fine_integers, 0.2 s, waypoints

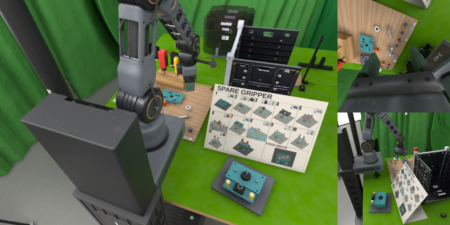R 358 -61 263, 0 -1 -100, -90 -43 0, 74. Base. Camera -363 -300 851, 63 31 -71, 37 -93 -7
35790,-6137,26255,26549,-16699,36,7380,0,0,0

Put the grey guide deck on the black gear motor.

38225,-1518,23817,25904,-17786,151,7380,5,-3,2
